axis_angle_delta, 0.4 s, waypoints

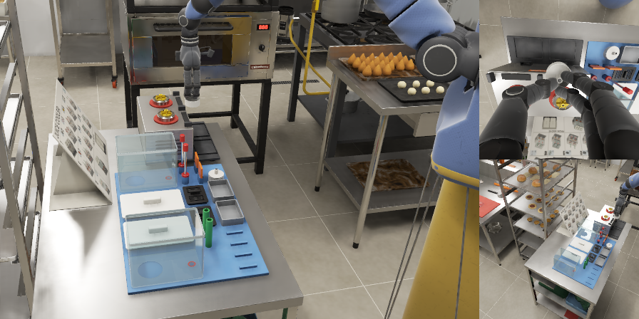R 127 -1041 243, 0 3 -100, 71 71 3, 0, tips 0 -13 175, 15 12 178, -15 3 175. Base. Camera 1535 -42 1000, -75 -42 -51, -51 86 6

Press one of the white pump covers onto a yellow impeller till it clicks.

position: -1.0 -12.1 2.2; rotation: -0.51 -0.45 0.73 0.6; thumb: 0.0 0.7 -0.3; index: 0.0 -1.0 -0.4; middle: 0.0 -0.1 0.0
base: 0.0 0.0 0.0
